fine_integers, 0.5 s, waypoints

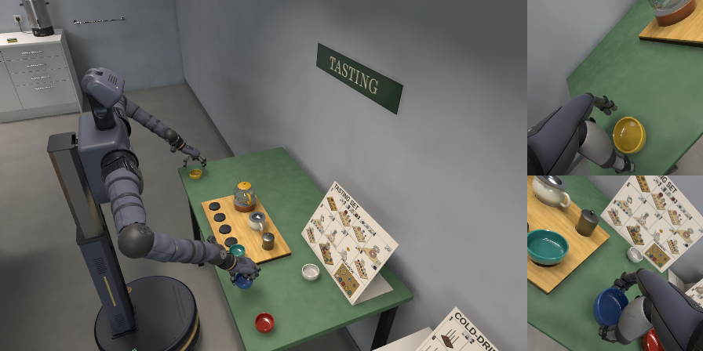R 412 -468 76, 0 0 -100, 100 9 0, 61, tips 15 9 125, 24 84 126, 6 85 125, -10 42 56, -21 41 51. L 417 383 69, 1 0 -100, -97 25 -1, 87, tips 15 5 125, 24 -98 125, 6 -97 126, -10 -40 66, -21 -39 59. Base. Camera 135 -1361 1186, 31 77 -56, 93 -37 0
41199,-46839,7643,-21202,-23166,10,6051,1545,901,12459,2426,8437,12564,643,8468,12536,-1026,4185,5636,-2149,4065,5149,41744,38298,6896,-19164,24863,-85,8707,1510,456,12454,2383,-9756,12538,628,-9747,12552,-980,-4005,6580,-2134,-3866,5934,0,0,0

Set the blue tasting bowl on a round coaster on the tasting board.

41788,-36318,10878,-21200,-23171,16,4552,1623,2316,12367,2364,7728,12550,634,7642,12430,-1049,4203,5591,-2137,4147,5066,41731,38338,6880,-19165,24864,-93,8702,1516,415,12458,2378,-9752,12540,624,-9765,12552,-983,-3995,6577,-2047,-3873,5901,0,0,0
